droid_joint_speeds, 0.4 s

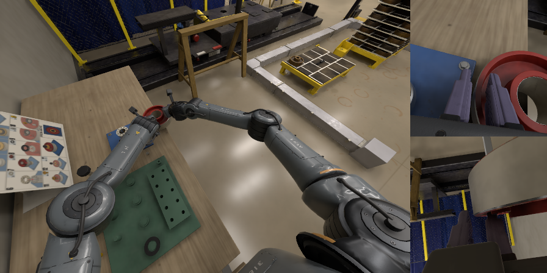R joints 66 27 -76 64 -22 -35 -91, 795 -169 919, 82 6 -57, -7 100 0, 21. L joints 85 -11 -121 37 -38 -27 -34, 785 -20 919, 82 6 -57, 7 -100 0, 21. Torso joints 397. Base. Head -34 59. Camera 216 -38 1515, 42 -29 -86, -57 -82 0

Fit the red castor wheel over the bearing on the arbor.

[0.00, 0.00, 0.00, 0.00, 0.00, 0.00, 0.00, 1.00, 0.00, 0.00, 0.00, 0.00, 0.00, 0.00, 0.00, 1.00, 0.000, 0.000, 0.000, 0.000, 0.00, 0.00]
